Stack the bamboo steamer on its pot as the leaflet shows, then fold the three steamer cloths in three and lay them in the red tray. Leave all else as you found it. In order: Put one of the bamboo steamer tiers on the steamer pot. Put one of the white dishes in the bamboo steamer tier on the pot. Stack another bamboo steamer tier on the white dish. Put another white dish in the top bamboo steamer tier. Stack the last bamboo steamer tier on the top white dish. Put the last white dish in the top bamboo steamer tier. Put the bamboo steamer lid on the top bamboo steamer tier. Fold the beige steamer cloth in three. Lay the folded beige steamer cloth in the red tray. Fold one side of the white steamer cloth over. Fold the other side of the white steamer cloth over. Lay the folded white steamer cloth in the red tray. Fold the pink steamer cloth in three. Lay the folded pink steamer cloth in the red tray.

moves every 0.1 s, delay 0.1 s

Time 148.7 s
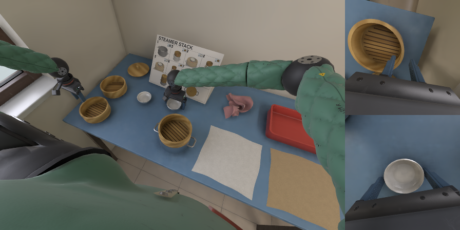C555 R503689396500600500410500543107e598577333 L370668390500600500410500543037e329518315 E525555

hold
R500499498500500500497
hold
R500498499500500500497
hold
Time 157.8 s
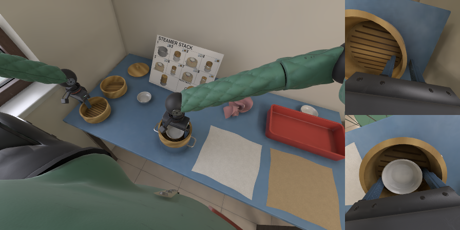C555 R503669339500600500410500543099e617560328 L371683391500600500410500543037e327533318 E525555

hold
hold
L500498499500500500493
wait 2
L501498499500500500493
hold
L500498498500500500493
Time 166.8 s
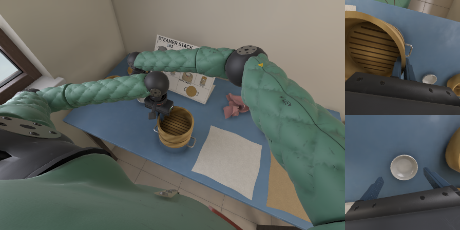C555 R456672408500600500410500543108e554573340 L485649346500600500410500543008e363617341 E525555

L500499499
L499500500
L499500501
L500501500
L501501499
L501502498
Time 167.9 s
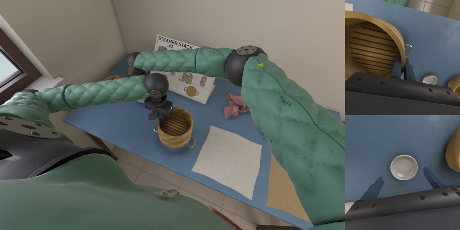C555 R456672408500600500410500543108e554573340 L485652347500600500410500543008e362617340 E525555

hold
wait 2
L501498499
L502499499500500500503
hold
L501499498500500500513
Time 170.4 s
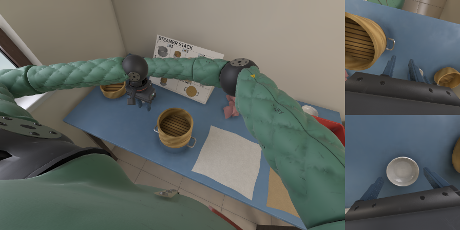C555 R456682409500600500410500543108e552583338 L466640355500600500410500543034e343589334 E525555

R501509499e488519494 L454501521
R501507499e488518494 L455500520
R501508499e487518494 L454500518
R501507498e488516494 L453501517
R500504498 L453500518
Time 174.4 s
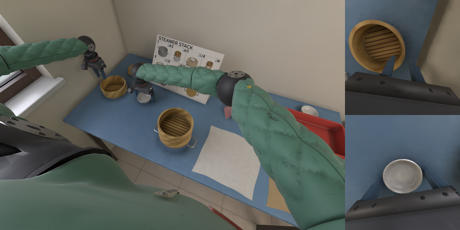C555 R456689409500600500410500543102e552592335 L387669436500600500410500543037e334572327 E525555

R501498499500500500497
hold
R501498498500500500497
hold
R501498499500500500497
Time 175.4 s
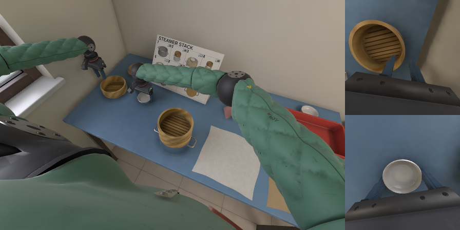C555 R456688409500600500410500543089e552592335 L387669436500600500410500543037e334572327 E525555

R500498498501500500497
hold
R501498499500500500497
R501498499500500500497
R500498498500500500497
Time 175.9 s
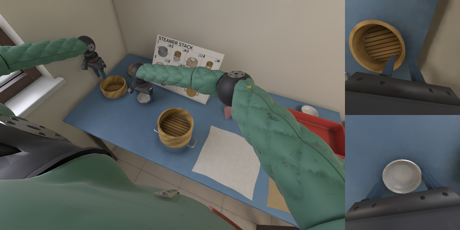C555 R456688409501600500410500543089e552592335 L387668436500600500410500543037e334572327 E525555

R501498498500500500497
R501498499500500500497
R501498499500500500497
R500496498500500500497
R500481496500500500497
R501465495501500500497
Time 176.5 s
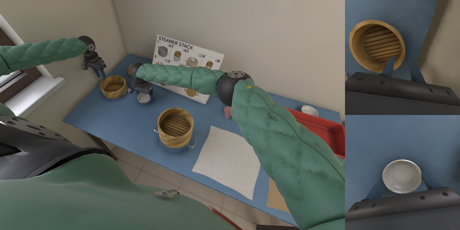C555 R456688409501600500410501543089e552592335 L387669436500600500410500543037e334572327 E525555

R502459496500500500497e502481505
R502459496500500500497e500481505
R501458497500500500497e499483504
R501457496e499482504
R500459496500500500497e497483504
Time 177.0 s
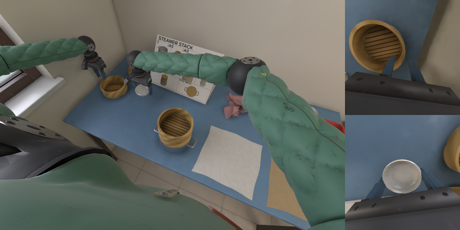C555 R457668407501600501410500543089e559580338 L387668436500600500410500543037e334572327 E525555

R501461496e497485503
R504463493e502485502
R507465490e504487502
R510471486499500500497e507491501
R512476483e513491499
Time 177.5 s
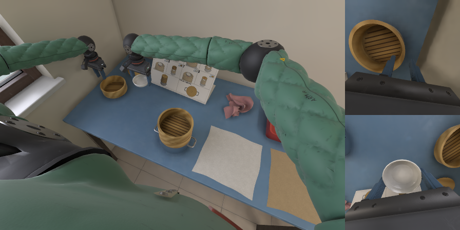C555 R458648405501600501410500543089e566569340 L387668436500600500410500543037e334572327 E525555

R516481477500500500497e518492499
R519485472500500500497e522494498
R523492468499500500497
R525498465499500500497
R524500463500500500497
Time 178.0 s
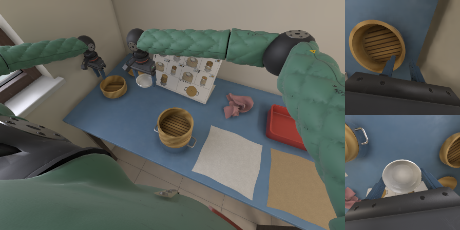C555 R467639392500600500410500543089e581563339 L387668436500600500410500543037e333572327 E525555

R524499462500500500497e528501493
R524497462e526499493
R525497462499500500497e526501492
R526498461499500500497e527501491
R526499461499500500497
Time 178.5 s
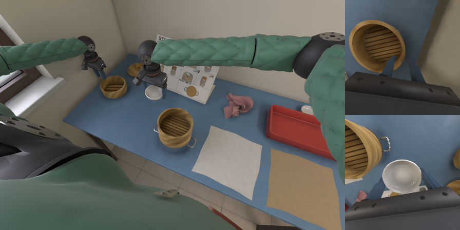C555 R480639372500600501410500543089e600562335 L387669436500600500410500543037e333572327 E525555

R526499461
R525498462500500500497
R526498462500500499497
R526499462e523499489
R524500463e522499489
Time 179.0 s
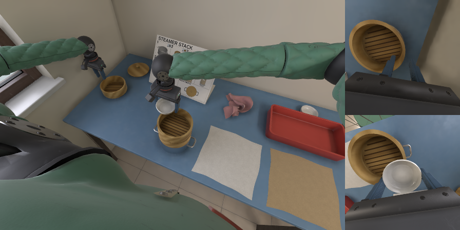C555 R495638350500600501410500543089e619561327 L387668436500600500410500543037e333572327 E525555

R521501466499500500497e520503489
R513506479e509507494
R505511492500500500497e500508499
R500508497
L500498499
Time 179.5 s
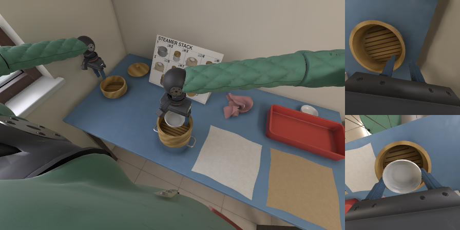C555 R502641339500600500410500543089e625562323 L386668436500600500410500543037e333572328 E525555

R500498499500500500497
R501498498500500500497
R501498498500500500497
R501498499500500500497
R500502500500500500497 L500501499
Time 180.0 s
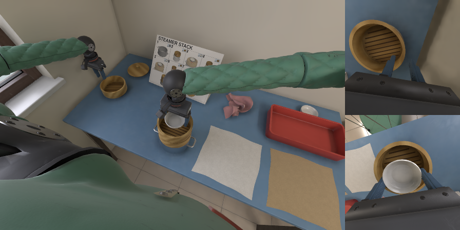C555 R503642339500600500410500543089e625563323 L387668436500600500410500543037e333572328 E525555

R500510500500500500497 L500507500
R500515500500500500497 L500512501
R501516500501500500497 L500514501e509518508
R501515499501500500497 L499513500
R502514498500500500497 L499511499
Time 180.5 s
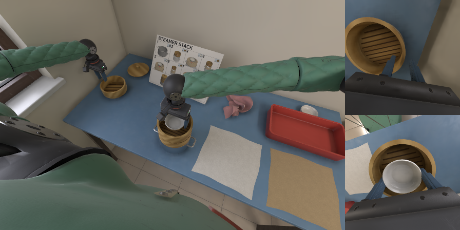C555 R503649339501600500409500542089e624567323 L387675437500600500410500543037e335576329 E525555

R501511498500500500497 L500511499
R500506498500500500497 L501510499
R500504498 L501511499
R501504499 L500511499
R501503499 L500508498
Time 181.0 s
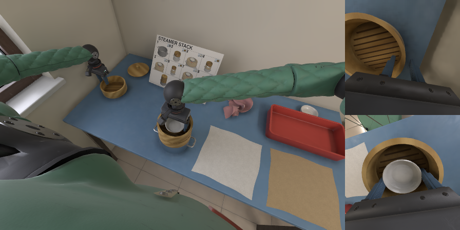C555 R503654339501600500409501542089e624571323 L386682437500600500410500543037e336580329 E525555

hold
R500500499
hold
hold
R500501499500500501497
R501502499500500501497
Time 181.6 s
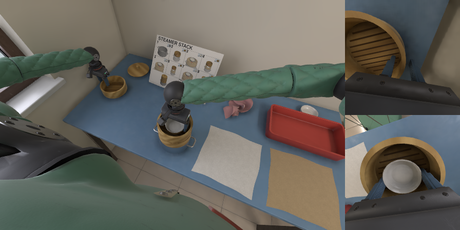C555 R503655340501600500409501542089e624571323 L386684437500600500410500543037e336581330 E525555

hold
hold
hold
R501502499501500500514
R501502499501500500510
hold
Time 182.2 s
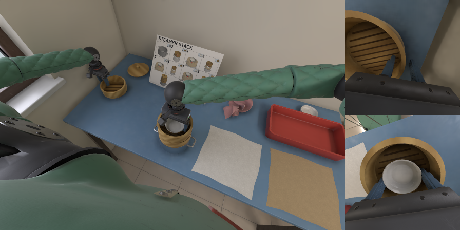C555 R503655340500600500409500542089e624571323 L386684437500600500410500543037e336581330 E525555

hold
R500498498500500500500
hold
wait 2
L501498499500500500493
hold
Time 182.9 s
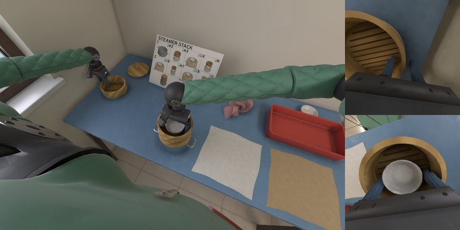C555 R503656339500600500409500542099e624571322 L386684437500600500410500543037e336581330 E525555

L500498499
L500498499500500501493
hold
L500498498500500500493
hold
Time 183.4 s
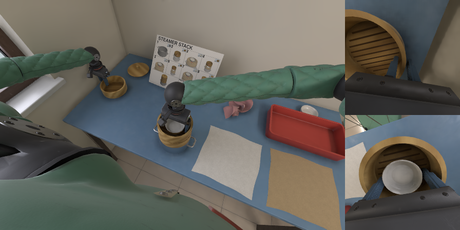C555 R503656339500600500409500542099e624571322 L387684437500600500410500543023e336582330 E525555

L500498499500500500493
hold
L500498499501500500497
hold
hold
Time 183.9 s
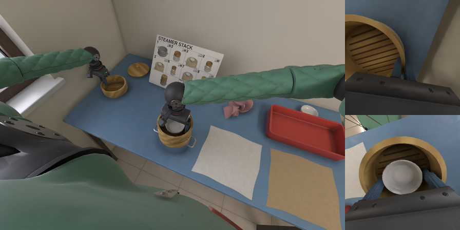C555 R503656339500600500409500542099e624571322 L386684437500600500410500543008e336581330 E525555

hold
L501498498500500500497
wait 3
R500492499 L500485499
R500485499e497491503 L500473500
R501481498 L500466500
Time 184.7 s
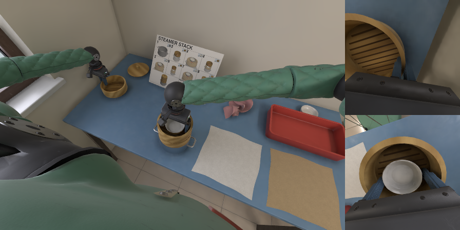C555 R503655339500600500409500542099e624571322 L387682437500600500410500543007e336580329 E525555

R501479497 L501466500
R500475498 L503468499
R500471500 L503471498
R502471500 L503473496
R508474500500500500504e506485498 L506475493
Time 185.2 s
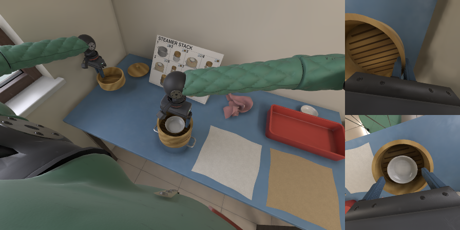C555 R503641340500600500409500542099e626562323 L387665437500600500410500543007e333571328 E525555

R526482501e519486489 L510473489
R543493502e532492479 L515473485
R551500503 L520475481
R553501504 L523476478
R552501505 L523480475
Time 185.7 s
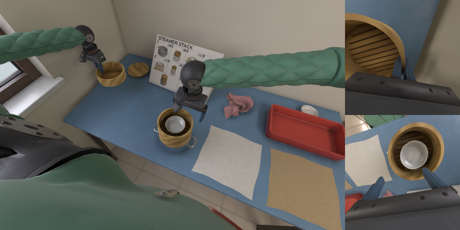C555 R521635341500600500409500542103e644557310 L395651430500600500410499543007e330561325 E525555

R552500505e534494469 L522481474
R551500504 L522482476
R553500504500500499504 L524480477
R552500505 L527481477
R553500507e525497468 L528482477
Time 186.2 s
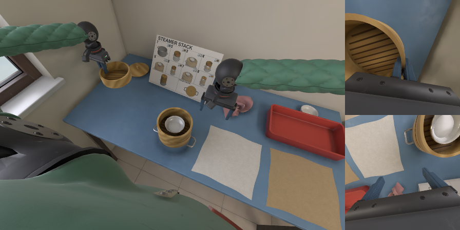C555 R547636345500600500409500542103e660554295 L406643419500600500410499543007e328555324 E525555

R552501506e524496468 L526483478
R551501504e521498469 L525483478
R551501503e519501469 L525485476
R553500504e518498469 L526486474500501500500
R553502504e515497472 L528491474500503500500
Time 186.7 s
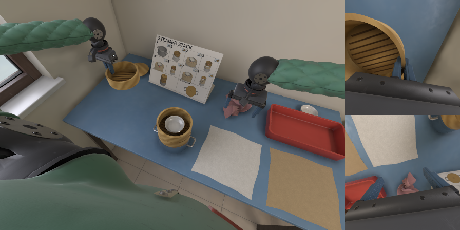C555 R575638348500600500409500542107e674553274 L420635407500600500410499543007e328555324 E525555

R549503504 L527494477499505499500
R531499504 L517494486
hold
L500499499500500500500
R499499499
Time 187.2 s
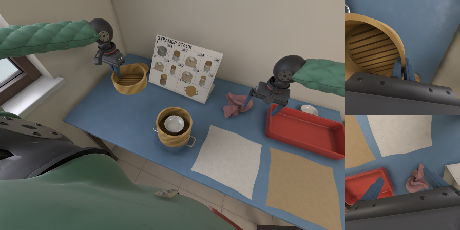C555 R594638351500600500409500542107e679551263 L430631399500600500412500548007e328558326 E525555

hold
hold
hold
R501499498 L501497498
L501498498
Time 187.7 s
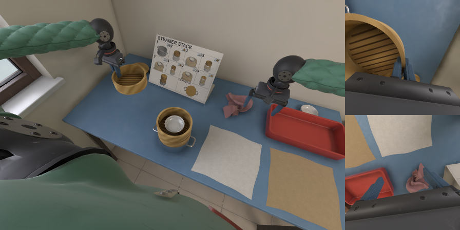C555 R594638351500600500409500542107e680551263 L431631399500600500412500548007e328558326 E525555

hold
L500498498
hold
hold
R524501501 L513498488500503500500
R547502504 L526498478500505500500
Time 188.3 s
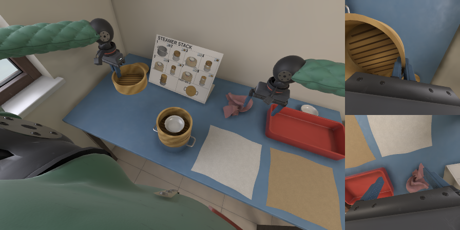C555 R594638351501600500409500542107e680551263 L431631398500600500412500548007e328558325 E525555

R556503506e509499478 L532497474500505500500
R553502508500500500503 L532496475500505499500
R548501510 L530499477500506499500
R546502511 L528501478499506500500
R546502512 L529499476499506500500
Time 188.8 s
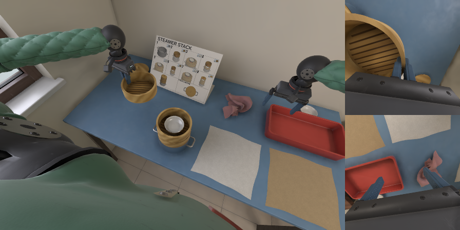C555 R620641355500600500409500542107e684552251 L446632387500600500417500556007e332570331 E525555

R545503511e501503497 L530498475500505500500
R545506512e500503500 L530498475500505500500
R544508513e498505506 L530499475500506499500
R545509515e497506509 L530500476500506499500
R547509516e496508512 L530500476500505500500
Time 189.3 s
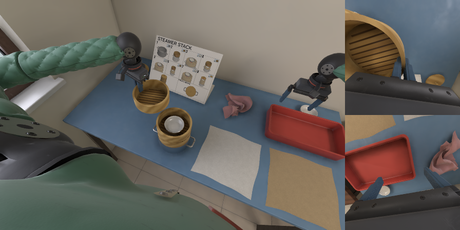C555 R645644363500600500409500542110e685553247 L462632374500600500424500565007e341585338 E525555

R545507516e496507511 L529499476499505500500
R542506515e495508514 L529498477499506500500
R544506514e495509514 L530498476500506500500
R547506514e494508518 L529498476500505499500e533519521
R547507516e492510522 L527499477500505499500e528505521
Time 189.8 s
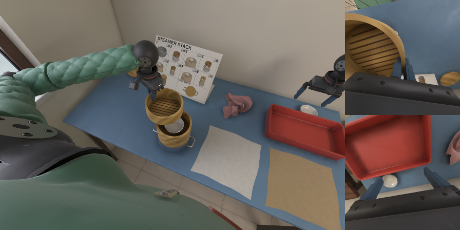C555 R672648373500600500409500542110e683555252 L480631360500600500432500573007e358602348 E525555

R545506518e489510526 L522498480500505500500e524499520
R544510516e488515528 L515503486e517501515
R542509516e487515530 L507504494499501499500e508497508
R532513512e487516528 L502507498e502500502
R519515508e488516524 L500507499e503504500
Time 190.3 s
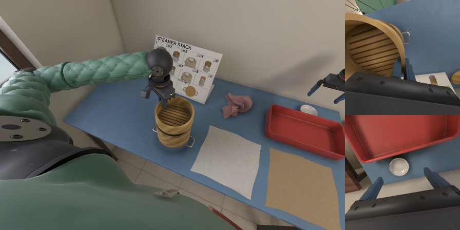C555 R695655381500600500409500542110e679561260 L488634353500600500436500577007e364602354 E525555

R509518504 L499504499e503504500
R503520502
R500522501
R499522500
R499513499
